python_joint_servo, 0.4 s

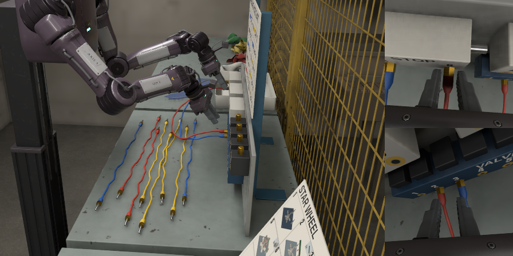R joints 38 7 -65 77 -21 -62 105, 559 100 129, 56 16 -81, -18 -93 -31, 20. L joints 12 7 12 98 -47 -75 37, 593 276 201, 54 -1 -84, -2 -100 0, 20. Torso joints 925. Base. Camera 545 -1401 771, -4 91 -42, 100 6 2
right.servo_j([0.667, 0.119, -1.143, 1.346, -0.369, -1.083, 1.827])
right.gripper.move(0.020)
left.servo_j([0.211, 0.126, 0.204, 1.717, -0.828, -1.303, 0.641])
left.gripper.move(0.020)
torso.move(0.925)
base.move(0.000, 0.000, 0.000)

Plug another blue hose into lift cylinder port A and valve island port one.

right.servo_j([0.545, 0.211, -1.032, 1.523, -0.334, -1.365, 1.922])
left.servo_j([0.181, 0.031, 0.243, 1.862, -0.869, -1.435, 0.683])
